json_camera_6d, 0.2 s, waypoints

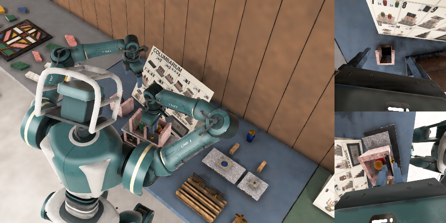R -57 71 1373, -4 65 76, -51 64 -58, 16. L -163 -160 1610, -4 65 76, 57 64 -52, 104. Base. Camera 1308, 4 -65 -75
{"right": {"position": [-0.057, 0.071, 1.373], "rotation": [0.861, 0.408, -0.305, -0.507, 0.638, -0.579], "gripper": 0.016}, "left": {"position": [-0.163, -0.160, 1.610], "rotation": [0.824, -0.409, 0.392, 0.565, 0.641, -0.519], "gripper": 0.104}, "base": [0.000, 0.000, 0.000]}

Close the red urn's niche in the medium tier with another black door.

{"right": {"position": [-0.051, 0.050, 1.344], "rotation": [0.861, 0.407, -0.305, -0.507, 0.637, -0.580], "gripper": 0.016}, "left": {"position": [-0.163, -0.160, 1.609], "rotation": [0.824, -0.409, 0.392, 0.565, 0.641, -0.519], "gripper": 0.104}, "base": [0.000, 0.000, 0.000]}
